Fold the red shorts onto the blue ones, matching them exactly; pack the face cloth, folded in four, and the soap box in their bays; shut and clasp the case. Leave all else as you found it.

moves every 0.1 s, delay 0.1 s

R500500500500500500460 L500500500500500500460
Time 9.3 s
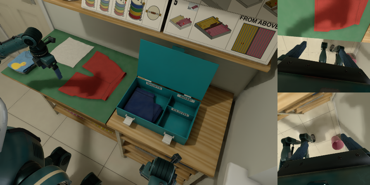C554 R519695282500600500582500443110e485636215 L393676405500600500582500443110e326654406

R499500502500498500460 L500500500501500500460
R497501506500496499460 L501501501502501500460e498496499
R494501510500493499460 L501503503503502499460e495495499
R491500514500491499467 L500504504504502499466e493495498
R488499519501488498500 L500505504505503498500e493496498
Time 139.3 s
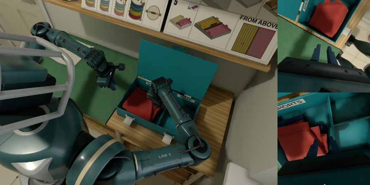C554 R529713379506599512590500455035e551657301 L473682388524597510480515403022e396631423

hold
R500500500
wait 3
R500501500
R500503500
R500504500
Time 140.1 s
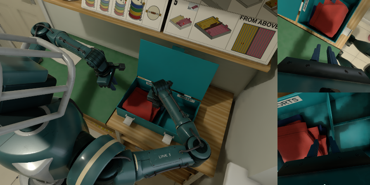C554 R529715379506599512590500455035e551657301 L473682388524597510481515403022e396631423

R500504499
R500504499
R500505499
R499505500
R499505500
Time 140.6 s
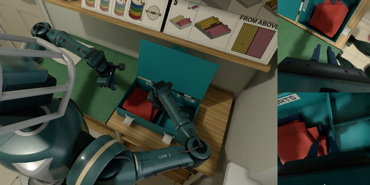C554 R529717378506599512590500455035e551658300 L473682388524597510480515403022e396631423

R500504500
R500504500
R500504500
R500504500
R501504499
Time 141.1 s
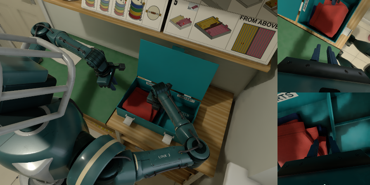C554 R529720378506599512590500455035e550659301 L473682388524597510480515403022e396631423

R500505500
R500505500
R500500500
hold
hold
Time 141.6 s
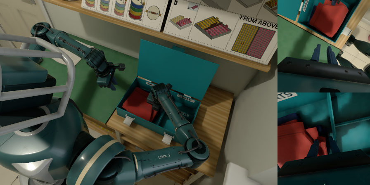C554 R529720378506599513590500456035e550659300 L473682388524596510480515403022e396631423

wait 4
R500501500
R500502500
hold
hold
hold
R500502500
hold
hold
hold
R500502500500500500497
hold
hold
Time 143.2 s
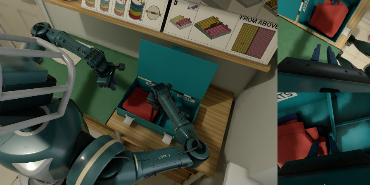C554 R529720378506599513590500456032e550659300 L473682388524596510481515403022e396631423

R500502500500500499497
hold
R501502500499500500497
R501502499499500500500
R501502499500500499497
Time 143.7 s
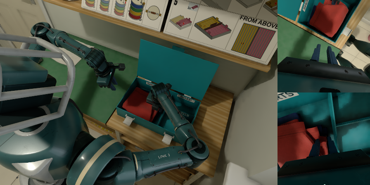C554 R529720379506599513590500456026e550660301 L473682388524596510481515403022e396631423

R501502499500500499500
R502502499499500500497
hold
R502502499500500499497
R501502499500500499500
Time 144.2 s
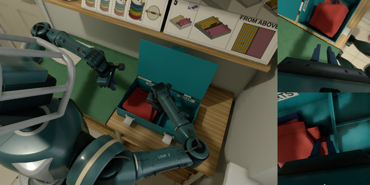C554 R529720379506599513590500456018e550660301 L473682388524596510481515403022e396631423

R501503499500500499497
hold
R501502499499500500497
hold
R502503499499500500497
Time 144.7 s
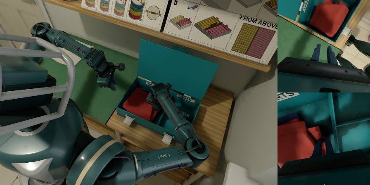C554 R528720379506599513590500456013e550660301 L473682388524596510481515403022e396631423

hold
R502502499500501499497
hold
R501503499500500500497
hold
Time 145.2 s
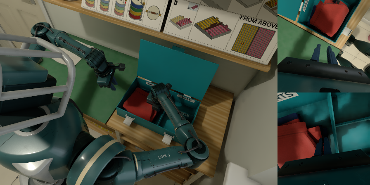C554 R529720379507599513590500456003e550660301 L473682388524596510480515403022e396631423

R500502500499500500500
hold
hold
R499502500500500500508
hold
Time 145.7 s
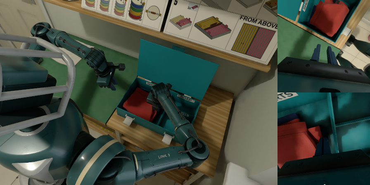C554 R529720379506599513590500456003e550660301 L473682388524597510480515403022e396631423

R499502501
R498502501
hold
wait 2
R498502501
hold
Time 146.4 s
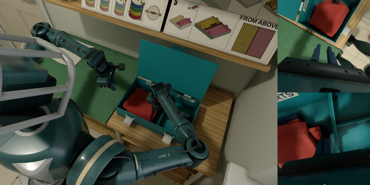C554 R529720379507599513590500456003e550660301 L473682388524597510480515403022e396631423

R498502501
R498502500
R497502501
hold
hold
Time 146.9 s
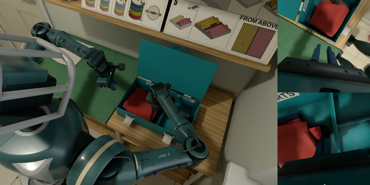C554 R528720379507599513590500456003e550660302 L473682388524597510480515403022e396631423

R498502501
hold
R497502501
hold
R498503501
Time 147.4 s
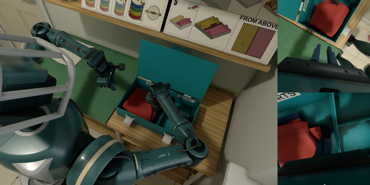C554 R527720379507599513590500455003e550660302 L473682388524597510480515403022e396631423

R498503501
R497502501
R497503501
R497503501
hold
R497503501
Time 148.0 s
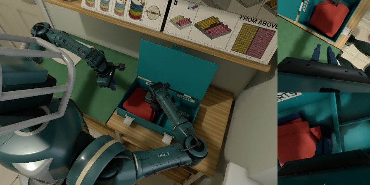C554 R527720380507599513590500455003e549660302 L473682388524596510480515403022e396631423

hold
R497503501
hold
hold
R497503500
hold
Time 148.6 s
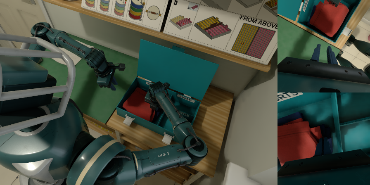C554 R527720380507599513590500455003e549660303 L473682388524597510480515403022e396631423

hold
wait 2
R498502501500500500490
R498500501
R498498501
R499496501
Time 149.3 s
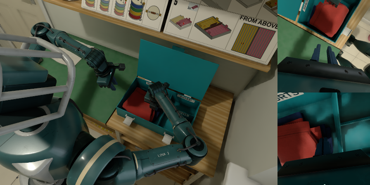C554 R526720380507599513589499455002e549660303 L473682388524597510481515403022e396631423

R500494501
R501492501
R502492502499499500500
R502494503
R503496505
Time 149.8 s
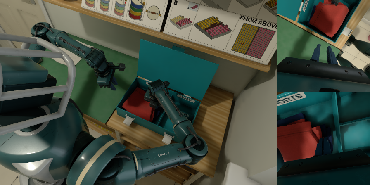C554 R526717381507599512590499456002e549659304 L473682388524597510481515403022e396631423

R504497506
R504498507
R504498507
R504500507
R504502506
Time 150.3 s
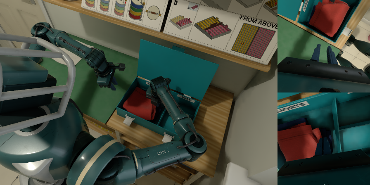C554 R528715384506599512590499456002e549658307 L473682388524597510481515403022e396631423

R504503506
R503502505
R502502504
R501502503
hold
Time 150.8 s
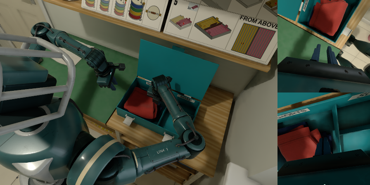C554 R530717387507599512590499456002e548659308 L473682388524597510480515403022e396631423

hold
hold
R501501499
hold
R502503499
R502504500501501501500
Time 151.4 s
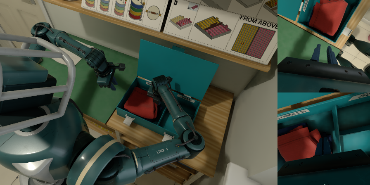C554 R530717387507599512590499456002e548659308 L473682388524597510480515403022e396631423

R502505499
R502504499
R501503499
R501502500
hold
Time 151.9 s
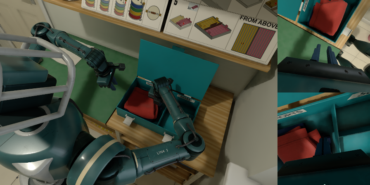C554 R531719386506599513590501455002e548660307 L473682388524597510481515403022e396631423

R500501500
hold
R500500500
R500500500500500500514
R500500500500500500511
hold
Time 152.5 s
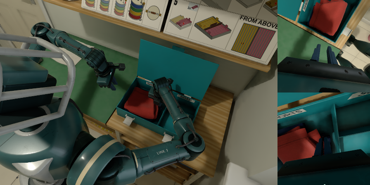C554 R531720386506599513590501455014e548660307 L473682388524597510481515403022e396631423

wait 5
R502500500
R503500499
R505500498
R506500497500500499500
R507499496
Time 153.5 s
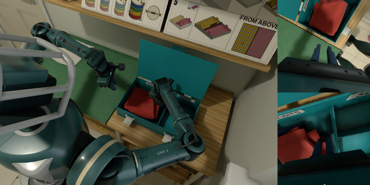C554 R533720386506599513590500455013e548660306 L473682388524597510480515403022e396631423

R507499495
R505495497
R502492499
R500490500
R500491499499500500500e502492501
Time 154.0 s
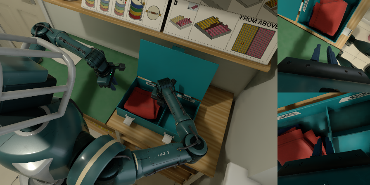C554 R535717384507599513590500456013e549659304 L473682388524597510480515403022e396631423

R499490498
R499490498
R498490498
R498490498
R498490498
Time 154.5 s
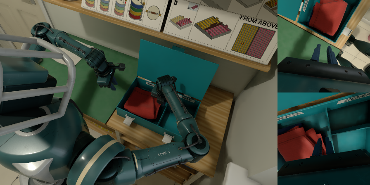C554 R534712383507599512590499456013e550655304 L473682388524597510481515403022e396631423

R498491497
R498491497
R498491498
R498491498
R498492498
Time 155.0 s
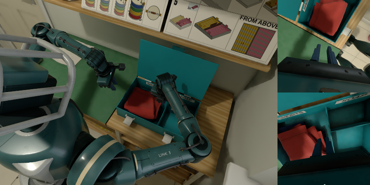C554 R533707382507599512590499456013e551654303 L473682388524597510480515403022e396631423

R499494499
R500497500
R500499500
hold
hold
R498496500500497500522 L497500502500500500513
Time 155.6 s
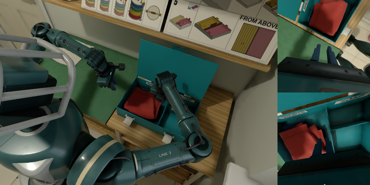C554 R533705382507599512590499455013e551653303 L473682388524597510480515403022e396631423

R495492499500494499500 L494500505
R492488499500492499500 L491500508
R489484499499489499500 L488500510
R487479499499486498500 L485500513
R485478498499484498500 L484501515
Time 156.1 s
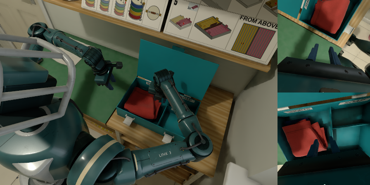C554 R529699381506599512595498469035e551650304 L468682392524596510480515403035e389632424

R483486501499483498500 L487503514501502501500
R482496504499483498500 L491506512501505503500
R481501505499483498500 L493507512501506504500
R482501506499483498500 L493507513501505504500
R482501506499483498500e495496513 L493507513501505503500
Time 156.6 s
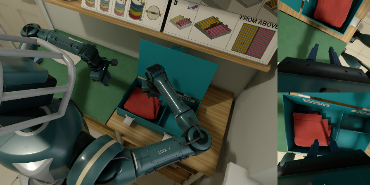C554 R520694382506599513600494500035e550649309 L463684399521597510473515405035e382634424

R481501507499483498500 L493507513501506503500
R481500507499483498500 L493507512502506504500
R482501507499483498500 L492507512502505504500
R482500506499483498500 L492506512501505503500
R482500506499483498500 L493506512501506503500
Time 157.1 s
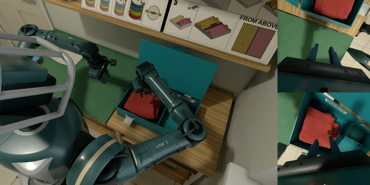C554 R511694385506599513596490528035e547648315 L459688405516598510464516408035e379634424

R481500506499483498500 L493507513501506503500
R482501506499483498500 L493507513502505504500
R482501506499483498500 L492507513502505504500
R482501505499483498500 L492507512501506503500
R482501505499483498500 L492507512501506503500
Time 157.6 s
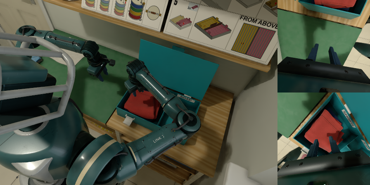C554 R500695389506599513580487559035e542647323 L455692412511599511453515413035e375636424

R482501504499483498500 L493506512501505503500
R483501504499485498500 L495506511501505503500
R486501503499487498500 L495505509501504503500
R489500503499490499500 L496504507501503502500
R492500502500493500500 L497502504501502501500
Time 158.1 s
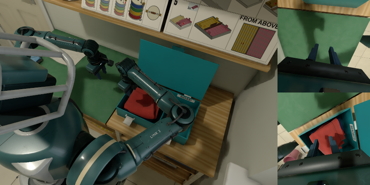C554 R492695391506599513560486579035e539647329 L451695418506599512445513418035e374637424

R496500501500497500500 L498501502
hold
R500500500
hold
hold
B500502500
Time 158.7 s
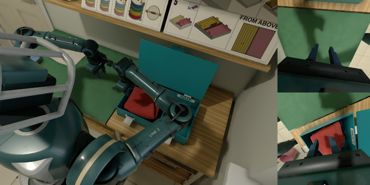C554 R490695391506599513557486581035e538647329 L451695418506599512443514419035e373637424

B499504501
B499508502
L500500500 B499511502
B498514503
B497517503
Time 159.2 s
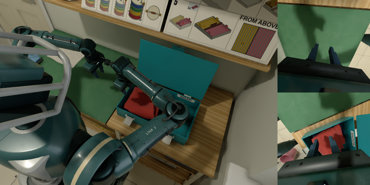C554 R486695394506599513556486581035e534647332 L446695421506599512444514418035e368637425

B497520504
B497523505
B497525505
B496528505
B496530506
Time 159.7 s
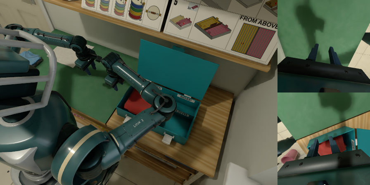C554 R473695400505599513555486582035e522647340 L433695427506599512445514417035e355637430

B495532507
B495534507
B495536507
B495537508
B494538508
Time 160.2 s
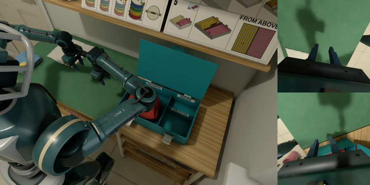C554 R454695410505599513553486584035e505647350 L413695435506599513448514416035e335637436

B494539508
B494540508
B494540508
B494540508
B495540508
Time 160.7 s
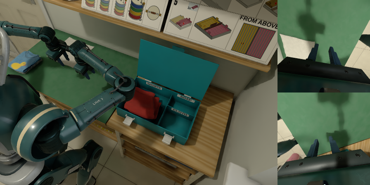C554 R431695420505599513550486585035e484647362 L390695444505599513450514414035e312637443

B495540508
B494540508
B494539508
B494537508
B495536507
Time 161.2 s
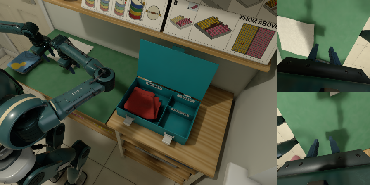C554 R409695429504599513548486587035e463647373 L367695452505599513453514413035e289637449

B495534507
B496532506
B496530506
B496528506
B496526505
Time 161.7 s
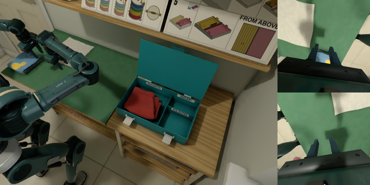C554 R391695436504599513546486588035e446647382 L348695458505599513455514412035e271637453

B497524505
B497521504
B497517504
B498514503
B499511502
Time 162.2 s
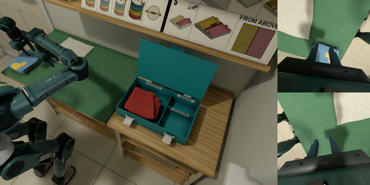C554 R379695440504599514544486589035e436647387 L336695462504599513456514411035e259637455

B499508501
B499505501
hold
hold
hold
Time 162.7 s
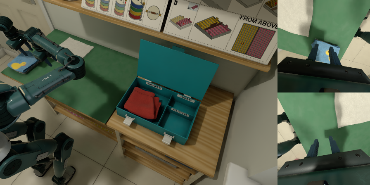C554 R377695441504599513544486589035e433647388 L334695463504599513456514411035e256637456

R501502503 L501502503
R502503506499500500500 L503504507499500500500
R505506510 L505508512
R507509513499500500500 L506510515499500500500
R508511516498500500500 L507512518498500501500
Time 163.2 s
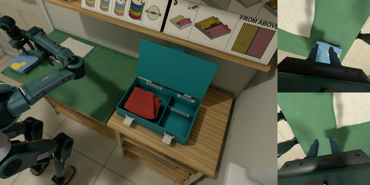C554 R378697445504599512544487589035e433648388 L335698466504599512456513411035e258638456

R509512519498500501500 L508512521498500501500
R510514520498500501500 L509513522498500500500
R510514520498500500500 L509514523498500500500
R510513520498500500500 L508513523498500500500
R510513520498500500500 L507513522498500501500
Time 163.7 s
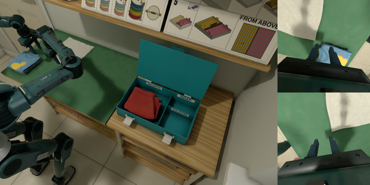C554 R383704455503600508544491589035e429650391 L339704478503600508456508410035e264642458

R510514520498500500500 L508513522
R509514519 L509514522499500500500
R509518517499500500500 L508518518499500500500
R507522513 L506521513e513507500
R505526510 L504525510e511508500
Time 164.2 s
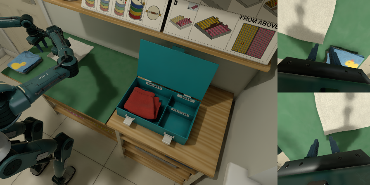C554 R388714465503600504544495590035e421654396 L344714489502600504456505410035e274647459

R504526509 L503525509
R502524506e493509502 L502524506
R501519503e495505501 L501519503500500500500
R500514500 L500515500
R500511500 L499511500
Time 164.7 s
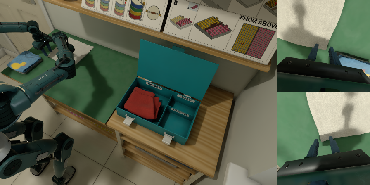C554 R389725468503600505544494590035e417659397 L345725491502600504456505410035e277652458

R500506500 L499506501
R500502500 L500502501
hold
hold
R500501500 L500501500
R500502500 L500502500
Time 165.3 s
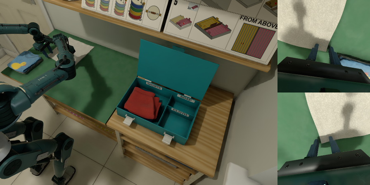C554 R389727468503600505544494590035e417660397 L344727492502600505456505410035e278653458

R500503500 L500503500
R500503500 L500503500
R500503500 L500504500
R500504500 L500504500
R500504501 L500504500
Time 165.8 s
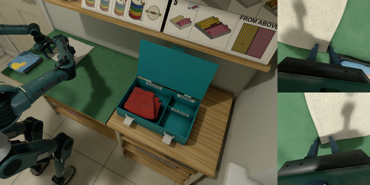C554 R389729468503600505544494590035e417661397 L344729492502600505456505410035e278654458

R500503501 L500503500
R500503500 L501503500
R500504500 L501504500
R500504500
R500504500
